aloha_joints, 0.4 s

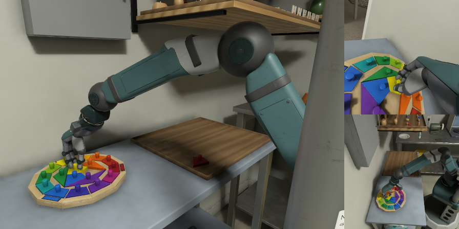R joints -53 26 90 29 6, 422 511 40, -7 2 -100, 67 75 -3, 9, tips 15 32 125, 24 58 126, 7 55 125. Torso joints 395. Base. Camera -217 356 367, 94 -20 -28, -20 -98 1
[-0.924, 0.446, 1.566, 0.512, 0.104, 0.10, 0.015, 0.032, 0.125, 0.024, 0.058, 0.126, 0.007, 0.055, 0.125, 0.395, 0.000, 0.000, 0.000]

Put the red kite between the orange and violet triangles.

[-0.921, 0.409, 1.494, 0.621, 0.108, 0.26, 0.015, 0.026, 0.125, 0.024, 0.067, 0.126, 0.007, 0.066, 0.125, 0.395, 0.000, 0.000, 0.000]
